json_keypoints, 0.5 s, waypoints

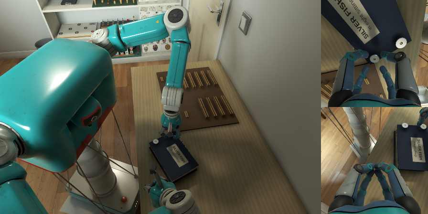R 421 -138 876, -52 38 -76, 85 24 -46, 5, tips 0 -9 124, 9 0 123, 0 9 124, -9 0 123. L 399 120 837, 0 0 -100, -53 -85 0, 41, tips 0 27 123, 27 0 123, 0 -27 123, -27 0 123. Base. Camera 526 -369 1549, -22 64 -74, 94 33 0
{"right": {"points": [483.3, -184.0, 967.9, 410.2, -140.9, 882.1, 431.8, -134.9, 870.4], "thumb": [0.0, -9.3, 123.7], "index": [9.1, 0.0, 123.3], "middle": [0.0, 9.5, 123.7], "ring": [-9.1, 0.0, 123.2]}, "left": {"points": [398.9, 120.6, 957.2, 383.3, 94.5, 837.3, 415.2, 146.1, 837.2], "thumb": [0.0, 26.9, 123.4], "index": [26.9, 0.0, 123.2], "middle": [0.0, -27.3, 123.1], "ring": [-26.9, 0.0, 123.1]}, "base": [0.0, 0.0, 0.000]}

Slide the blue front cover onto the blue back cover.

{"right": {"points": [483.4, -184.0, 967.8, 410.6, -140.8, 881.8, 431.5, -135.0, 870.5], "thumb": [0.0, -8.9, 123.5], "index": [8.7, 0.0, 123.0], "middle": [0.0, 9.4, 122.9], "ring": [-8.7, 0.0, 123.0]}, "left": {"points": [398.4, 121.4, 938.2, 384.3, 97.8, 818.3, 413.1, 144.3, 818.2], "thumb": [0.0, 24.1, 123.5], "index": [23.9, 0.0, 123.3], "middle": [0.0, -24.2, 123.2], "ring": [-24.4, 0.0, 123.3]}, "base": [-0.1, 0.1, 0.000]}
